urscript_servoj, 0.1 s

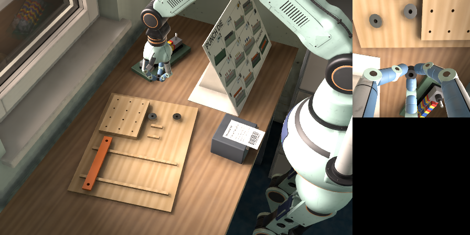R joints 2 46 89 1 42 18, 557 -16 115, -2 1 -100, 94 -35 -2, 14, tips 0 -15 146, 13 7 146, -13 8 146. Torso joints 322. Base. Camera 85 963 1149, 25 -61 -75, -92 -40 1
servoj([0.0317, 0.8057, 1.5519, 0.0118, 0.7331, 0.3126])
rq_move(230)
set_thumb([0.000, -0.015, 0.146])
set_index([0.013, 0.007, 0.146])
set_middle([-0.013, 0.008, 0.146])
set_torso([0.322])
set_base([0.000, 0.000, 0.0000])

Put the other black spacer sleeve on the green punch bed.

servoj([0.1206, 0.8479, 1.4337, 0.0070, 0.8009, 0.3413])
rq_move(255)
set_thumb([0.000, -0.007, 0.141])
set_index([0.002, 0.001, 0.140])
set_middle([-0.002, 0.001, 0.140])
set_base([0.000, 0.000, -0.0001])
